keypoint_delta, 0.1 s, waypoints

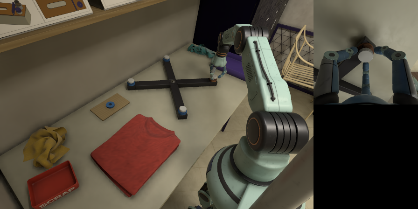R 408 692 995, 0 100 0, 35 0 -94, 46, tips 0 -31 146, 27 16 146, -27 16 147. Base. Camera 761, 2 70 71, 100 -4 0

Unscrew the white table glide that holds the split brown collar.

R499500500519500484482500516t500511500i490494500m510494500 B500500500
